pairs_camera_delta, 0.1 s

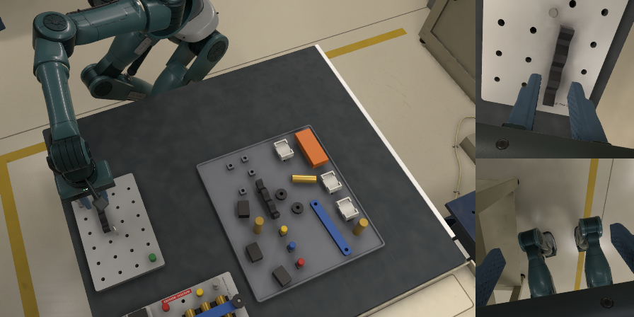R -634 -373 1122, -4 50 86, -63 -68 37, 110. L -329 98 1022, -4 51 86, -91 33 -24, 29. Base. Camera 1034, 4 -50 -86

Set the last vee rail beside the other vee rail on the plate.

R: position x=+0 y=+0 z=+0 | L: position x=+29 y=-12 z=-16 rotation rx=+0.1 ry=+0.1 rz=+0.0 | base forward=+0 left=+0 turn_left=+0.0
